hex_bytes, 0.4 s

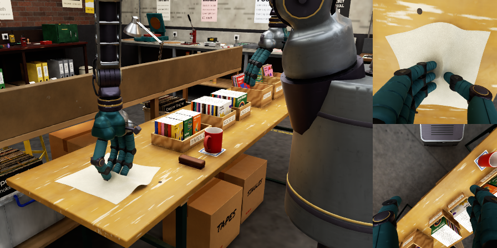R 411 291 1499, 0 100 0, -98 0 -20, 202, tips 0 -119 232, 37 116 235, 0 116 235, -37 116 235. L -261 551 1068, -1 100 0, -46 0 -89, 23, tips 0 42 232, 37 -7 235, 0 -10 235, -37 -7 235. Camera 580, 0 33 94, 100 -1 0

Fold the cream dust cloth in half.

8008008008008008000008008008008008008008008008008008008007FD804803800800800FDF80072D7C080085C7CA8008567CC8008697CE
